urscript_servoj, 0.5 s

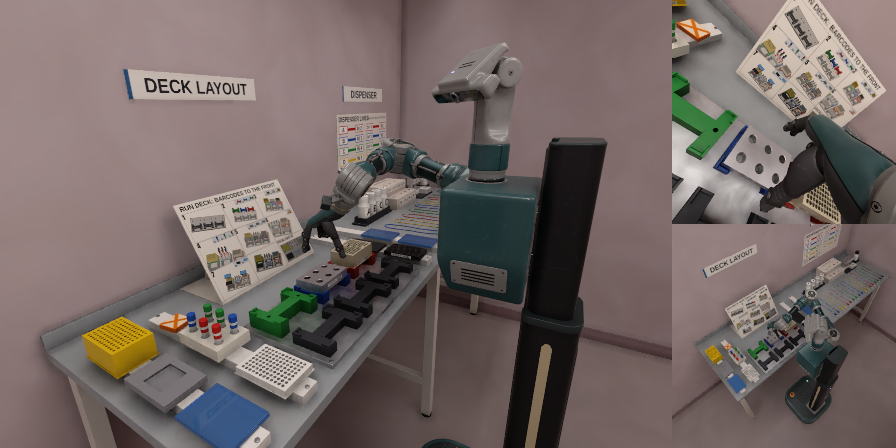R joints 104 22 -93 122 68 -94 98, 441 46 132, -3 -7 -100, 100 2 -3, 96, tips 15 -12 123, 24 106 124, 6 107 125, -10 41 66, -21 39 59. Torso joints 596. Base. Camera -82 761 489, 53 -79 -30, -84 -55 -4
servoj([1.8162, 0.3847, -1.6188, 2.1374, 1.1835, -1.6424, 1.7028])
rq_move(0)
set_thumb([0.015, -0.012, 0.123])
set_index([0.024, 0.106, 0.124])
set_middle([0.006, 0.107, 0.125])
set_ring([-0.010, 0.041, 0.066])
set_little([-0.021, 0.039, 0.059])
set_torso([0.596])
set_base([0.000, 0.000, 0.0000])

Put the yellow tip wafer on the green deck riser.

servoj([1.8158, 0.3762, -1.6200, 2.1318, 1.1829, -1.6443, 1.7045])
set_thumb([0.015, -0.012, 0.124])
set_index([0.024, 0.107, 0.124])
set_base([-0.001, 0.024, -0.0001])
